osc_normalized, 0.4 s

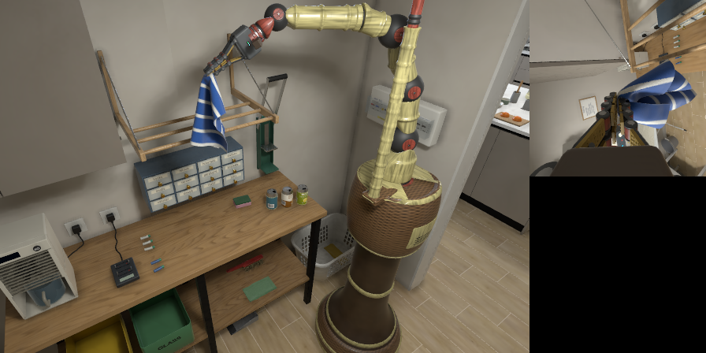R 309 729 1799, 14 83 -53, -12 -52 -85, 2. Camera -699 1148 2130, 70 -43 -57, -53 -85 0

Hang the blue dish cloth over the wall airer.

[0.470, 0.003, 0.090, 0.097, 0.000, 0.004, 0.94]
